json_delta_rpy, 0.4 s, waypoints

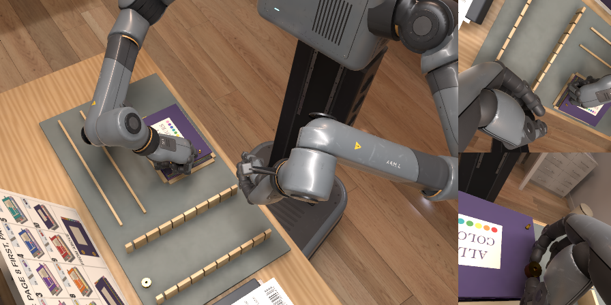R 428 -104 44, -2 1 -100, -72 70 2, 10, tips 18 25 108, 25 60 109, 6 44 75, -13 41 66. L 432 85 257, -50 -79 -36, -34 -20 92, 5, tips 17 -36 124, 24 -58 124, 6 -58 124, -14 -58 121. Camera 903 357 1091, -47 -31 -83, -63 77 6

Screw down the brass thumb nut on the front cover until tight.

{"right": {"position": {"x": -0.5, "y": 0.2, "z": -0.4}, "grip": 0.00, "thumb": {"thumb_x": 1.0, "thumb_y": 12.1, "thumb_z": -4.2}, "index": {"index_x": -0.1, "index_y": -9.3, "index_z": -6.0}, "middle": {"middle_x": 0.0, "middle_y": 0.0, "middle_z": -3.0}, "ring": {"ring_x": 0.0, "ring_y": 0.0, "ring_z": -3.0}}, "left": {"position": {"x": 0.1, "y": 0.2, "z": 0.0}, "thumb": {"thumb_x": 0.6, "thumb_y": -0.6, "thumb_z": -0.3}, "index": {"index_x": -0.2, "index_y": 0.6, "index_z": 0.2}, "middle": {"middle_x": 0.0, "middle_y": -0.2, "middle_z": 0.1}, "ring": {"ring_x": -0.4, "ring_y": 0.1, "ring_z": 0.0}}}
